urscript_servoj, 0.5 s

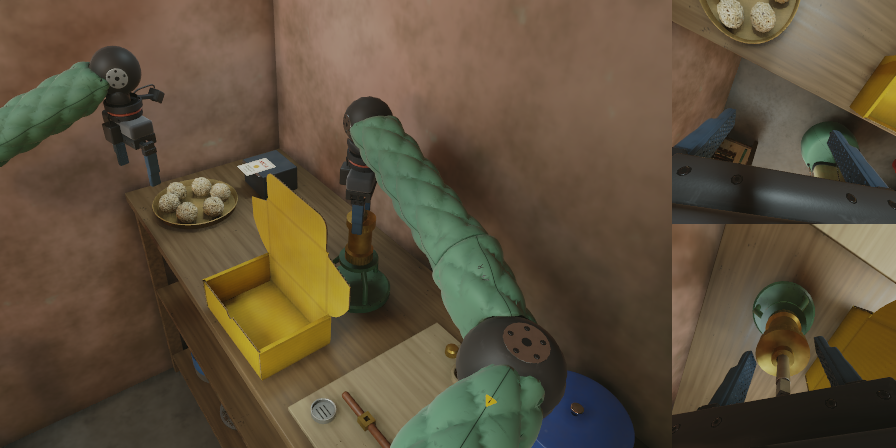R joints 93 2 -82 65 89 -98 -55, 884 198 200, 0 1 -100, -89 -46 0, 70. L joints 60 77 -37 107 90 -114 26, 641 602 248, 0 0 -100, 0 -100 0, 110. Torso joints 533. Base. Camera 208 -313 804, 61 52 -59, 66 -75 3
servoj([1.6296, 0.0436, -1.4267, 1.1276, 1.5567, -1.7132, -0.9661]) # right
rq_move(92) # right
servoj([1.0485, 1.3488, -0.6450, 1.8621, 1.5739, -1.9935, 0.4606]) # left
rq_move(0) # left
set_torso([0.533])
set_base([0.000, 0.000, 0.0000])

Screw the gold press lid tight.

servoj([1.6228, 0.0419, -1.4142, 1.1280, 1.5441, -1.7236, -1.3956]) # right
rq_move(175) # right
servoj([1.0488, 1.3485, -0.6448, 1.8621, 1.5740, -1.9944, 0.4607]) # left
set_base([0.000, 0.000, -0.0001])
